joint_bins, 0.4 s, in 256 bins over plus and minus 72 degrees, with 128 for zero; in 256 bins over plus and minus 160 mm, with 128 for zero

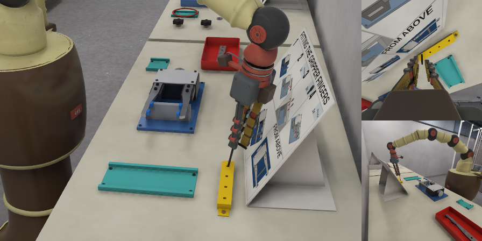R joints 15 56 12 46 1 77 4, 764 -188 105, -18 7 -98, -33 -94 -1, 18. Torso joints 254. Base. Camera 984 -1097 691, -32 80 -50, 93 36 -1

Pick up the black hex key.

128 128 128 128 128 127 128 35 128 128 128 128
